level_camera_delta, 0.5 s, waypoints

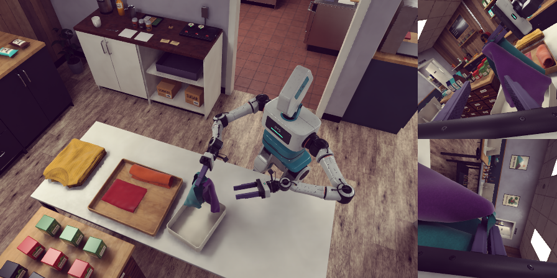R -66 1328 790, -40 18 -90, -7 -98 -16, 4. L 143 1373 766, -99 11 -12, -5 51 86, 79. Base. Camera 1721, 0 77 64, 100 1 0

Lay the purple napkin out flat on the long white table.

R500500500500500500498 L456487522548498513515 B500500500
